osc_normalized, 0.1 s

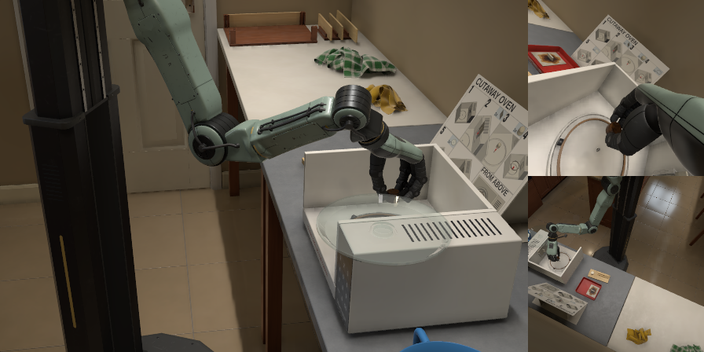R 641 0 106, 1 5 -100, 74 67 4, 23, tips 20 35 148, 27 77 150, 5 77 150, -16 72 146. Base. Camera 756 -1355 821, -25 85 -45, 96 29 0

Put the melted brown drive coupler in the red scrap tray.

[0.002, 0.090, 0.112, 0.018, 0.000, 0.014, 0.86, 0.000, 0.000, 0.000, 0.000, 0.000, 0.000, 0.000, 0.000, 0.000, 0.000, 0.000, 0.000, 0.000, 0.000, 0.000]
